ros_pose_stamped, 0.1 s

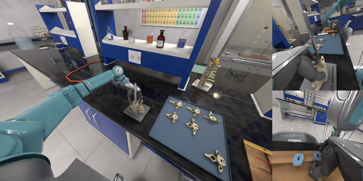R 334 -453 12, -29 -33 -90, -76 65 0, 28, tips 16 17 106, 16 77 107, 6 43 74. L 493 195 95, -40 -22 -89, -46 89 -2, 21, tips 15 -21 124, 15 -70 125, 7 -45 63. Base. Head 23 40. Camera 128 34 528, 71 30 -64, 40 -92 0
right_pose: {position: {x: 0.3336, y: -0.4533, z: 0.0124}, orientation: {x: 0.411, y: -0.884, z: 0.093, w: 0.205}}
right_gripper: {position: 0.0280}
right_thumb: {thumb_x: 0.0164, thumb_y: 0.0173, thumb_z: 0.1064}
right_index: {index_x: 0.0160, index_y: 0.0774, index_z: 0.1075}
right_middle: {middle_x: 0.0063, middle_y: 0.0431, middle_z: 0.0743}
left_pose: {position: {x: 0.4928, y: 0.1950, z: 0.0953}, orientation: {x: 0.227, y: -0.945, z: 0.064, w: 0.227}}
left_gripper: {position: 0.0214}
left_thumb: {thumb_x: 0.0154, thumb_y: -0.0212, thumb_z: 0.1240}
left_index: {index_x: 0.0154, index_y: -0.0704, index_z: 0.1253}
left_middle: {middle_x: 0.0067, middle_y: -0.0449, middle_z: 0.0629}
base: {forward: 0.0000, left: 0.0000, turn_left: 0.000}
head: {pan: 0.407, tilt: 0.693}

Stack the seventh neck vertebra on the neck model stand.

right_pose: {position: {x: 0.3336, y: -0.4533, z: 0.0114}, orientation: {x: 0.411, y: -0.884, z: 0.093, w: 0.205}}
right_gripper: {position: 0.0252}
right_thumb: {thumb_x: 0.0164, thumb_y: 0.0203, thumb_z: 0.1064}
right_index: {index_x: 0.0160, index_y: 0.0744, index_z: 0.1075}
right_middle: {middle_x: 0.0063, middle_y: 0.0431, middle_z: 0.0744}
left_pose: {position: {x: 0.4929, y: 0.1951, z: 0.0944}, orientation: {x: 0.228, y: -0.945, z: 0.063, w: 0.227}}
left_gripper: {position: 0.0064}
left_thumb: {thumb_x: 0.0164, thumb_y: -0.0292, thumb_z: 0.1230}
left_index: {index_x: 0.0154, index_y: -0.0624, index_z: 0.1243}
left_middle: {middle_x: 0.0068, middle_y: -0.0449, middle_z: 0.0629}
